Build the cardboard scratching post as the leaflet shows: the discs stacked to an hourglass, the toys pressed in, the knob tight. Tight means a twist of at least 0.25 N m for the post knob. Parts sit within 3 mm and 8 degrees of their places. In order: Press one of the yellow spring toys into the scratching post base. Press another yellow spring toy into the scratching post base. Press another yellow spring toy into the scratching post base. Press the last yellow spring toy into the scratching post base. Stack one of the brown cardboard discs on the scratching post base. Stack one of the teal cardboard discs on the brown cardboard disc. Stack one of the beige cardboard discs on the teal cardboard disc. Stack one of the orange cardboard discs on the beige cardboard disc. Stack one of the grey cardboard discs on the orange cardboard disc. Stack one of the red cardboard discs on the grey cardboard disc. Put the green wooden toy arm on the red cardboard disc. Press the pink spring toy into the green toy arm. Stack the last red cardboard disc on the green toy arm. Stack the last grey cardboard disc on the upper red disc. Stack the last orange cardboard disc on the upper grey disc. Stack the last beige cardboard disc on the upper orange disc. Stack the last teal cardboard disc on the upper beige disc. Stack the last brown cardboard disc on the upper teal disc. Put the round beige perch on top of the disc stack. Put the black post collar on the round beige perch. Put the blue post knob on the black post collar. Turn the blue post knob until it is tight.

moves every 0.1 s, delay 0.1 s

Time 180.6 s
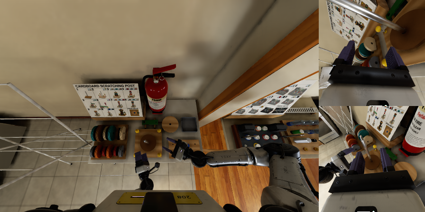C569 R507657255413529541543503590042e627621239 L466690238470535589535591477075e423642153 E500569

L476487509491491488495
L476489510490491488495
L475490510490490487495
L475491511491490487495
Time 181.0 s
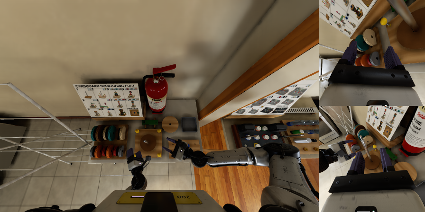C569 R507657255413529541543503590042e627621239 L457686242467551579553580471067e420638149 E500569

L475493511491490487495
L474495512490490487495
L474496513490490488495
L474496513491490488495
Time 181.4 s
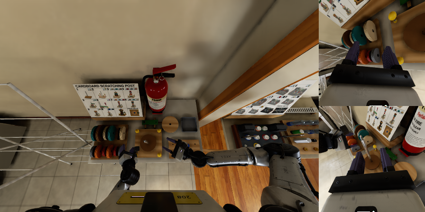C569 R507657255413529541543503590042e627621239 L445683248467568566571564470057e417638151 E500569

L475497512491490487495
L475498512490490487495
L476498512490491487495
L477499513491491487495
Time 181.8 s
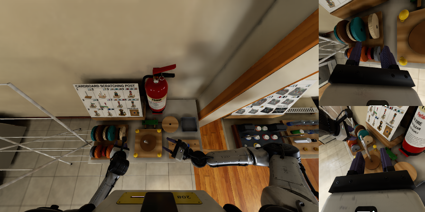C569 R507657255413529541543503590042e627621239 L434682253474582551586544474047e411640157 E500569

L476500512490490487495
L476500512490490487495
L477501513490490487495e483504522
L477504513490491487495
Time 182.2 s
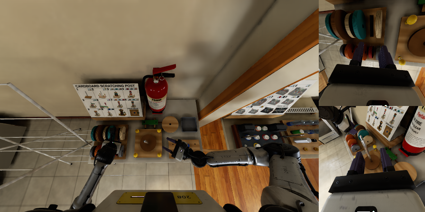C569 R507657255413529541543503590042e627621239 L424682259484592536596523482037e405642166 E500569

L478505513490491487495
L479507512490490487495
L480509513491490488500
L478515516494493491500
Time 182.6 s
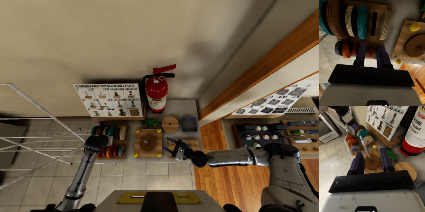C569 R507657255413529541543503590042e627621239 L413686265500598520600501496030e401644175 E500569

L476522518496496495500
L480531516
L487536513
L495525506
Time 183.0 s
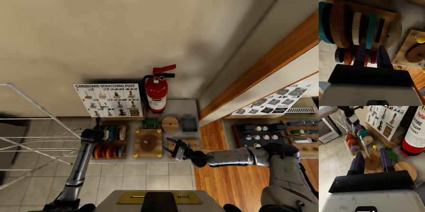C569 R507657255413529541543503590042e627621239 L406697271502598517600498498030e400646182 E500569

hold
hold
L500500500
hold
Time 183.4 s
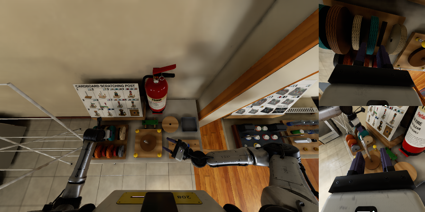C569 R507657255413529541543503590042e627621239 L406700272502598518600498498030e400647183 E500569

hold
L499504500
L498509500
L499512501
L500514502
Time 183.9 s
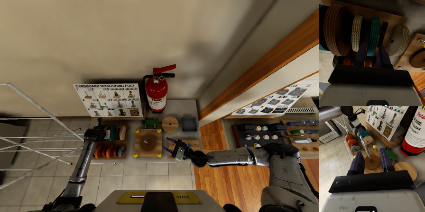C569 R507657255413529541543503590042e627621239 L405703272502598518600498498030e401647183 E500569

L500515502
L500514502
L500508502
L500503501
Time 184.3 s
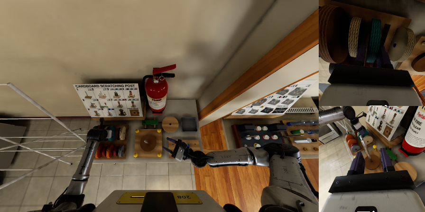C569 R507657255413529541543503590042e627621239 L405708273502598517600498498030e402648185 E500569

hold
hold
L500500500500500500495
hold
L500500500500500500495
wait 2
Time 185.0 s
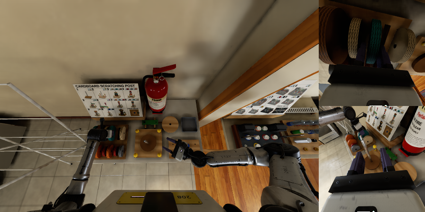C569 R507657255413529541543503590042e627621239 L405708273502598518600498498027e402648185 E500569

L500500500500500500495
hold
L500500500500500500495
hold
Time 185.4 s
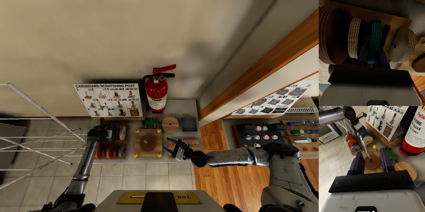C569 R507657255413529541543503590042e627621239 L405708273502598518600498498018e402648185 E500569

L500500500500500500495
hold
L500500500500500499495
hold
L500500500500500500504
hold
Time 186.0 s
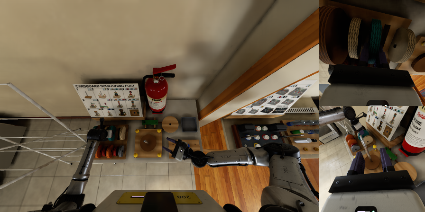C569 R507657255413529541543503590042e627621239 L405708273503598518600498498017e402648185 E500569

hold
L501494500
L501486500
L501470501
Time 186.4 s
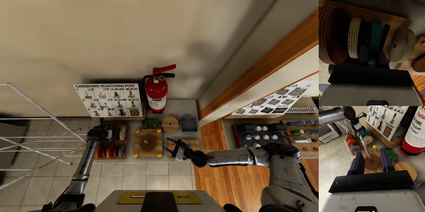C569 R507657255413529541543503590042e627621239 L405707273502598517600498498017e401648185 E500569

L500456501
L500450501
L500451499500501501500e490494500
L503460499503504505500
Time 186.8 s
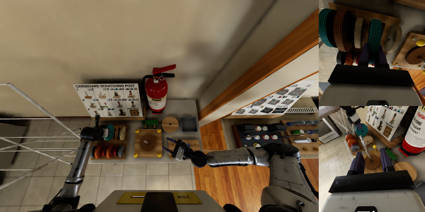C569 R507657255413529541543503590042e627621239 L405688273502598518600498498017e396645184 E500569

L507472498507507510500
L511480497509509512500
L515483496509509513500
L517485496510509513500
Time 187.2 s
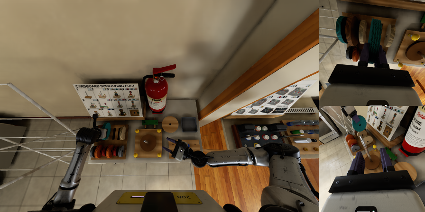C569 R507657255413529541543503590042e627621239 L409677272491596528598513488017e395643180 E500569

L519487496510510512500
L520489495509510512500
L520490495509509513500
L520490495509509513500
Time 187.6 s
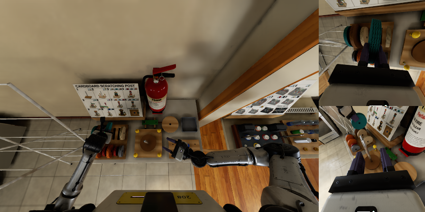C569 R507657255413529541543503590042e627621239 L417671270478588543591534477017e397642175 E500569

L520490494509510513500
L520491494510510512500
L521491493510509512500
L521491492509509512500
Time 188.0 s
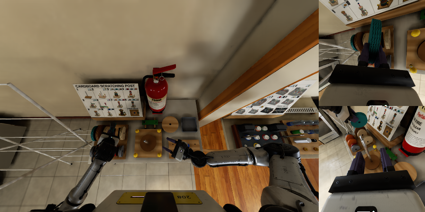C569 R507657255413529541543503590042e627621239 L426667267470575558579554471017e399642170 E500569

L521491492509510513500
L519491492510510513500
L518491492510509513500
L518492492509509512500
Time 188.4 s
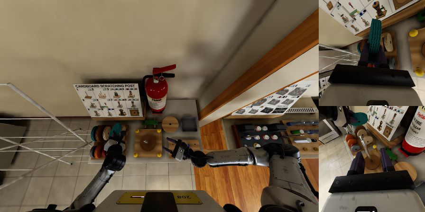C569 R507657255413529541543503590042e627621239 L436663263465558574561574471017e402641165 E500569

L519492492509510512500
L518491492509510513500
L518491492510509513500
L519492492510509512500
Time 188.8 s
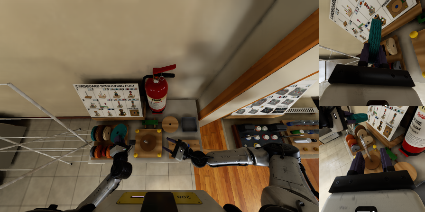C569 R507657255413529541543503590042e627621239 L443660259467543584544586473017e403639162 E500569

L519492491509510512500e497498498
L519492491509510513500
L519493492510510513500
L519493492510509512500
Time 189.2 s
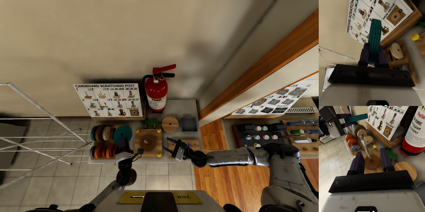C569 R507656255413529541543503590042e627621239 L452656255473525593523595481017e403638160 E500569

L519494491509509512500
L519494491509509513500
L521495491509509512500
L529495491506507508500
